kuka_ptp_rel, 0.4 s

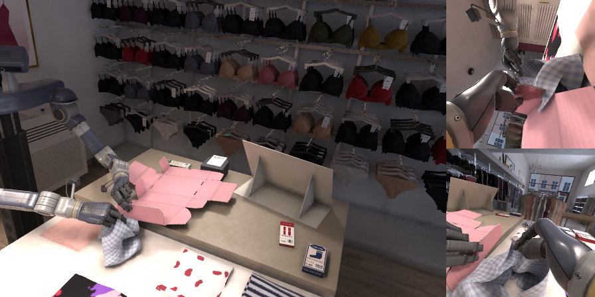R joints 32 69 -69 55 98 -25 -8, 753 -120 103, 35 61 -71, 87 8 49, 0, tips 9 48 122, 21 41 122, 5 60 131, -10 43 56, -22 42 51. L joints 13 45 -45 70 59 -22 -71, 703 -23 73, 84 -16 -53, -15 85 -50, 0, tips 8 -45 122, 25 -50 125, 6 -58 126, -10 -43 56, -22 -42 51. Torso joints 517. Base. Camera 1460 -783 820, -40 82 -41, 88 46 7

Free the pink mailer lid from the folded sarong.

R: PTP_REL {A1 0.06, A2 -4.89, A3 3.96, A4 -3.87, A5 5.55, A6 -0.60, A7 -15.85}
L: PTP_REL {A1 0.50, A2 -0.15, A3 -0.04, A4 0.22, A5 3.78, A6 1.71, A7 -1.67}
L: SET_thumb({thumb_x 1.3, thumb_y -0.1, thumb_z -0.3})
L: SET_middle({middle_x 0.7, middle_y 0.8, middle_z -1.1})
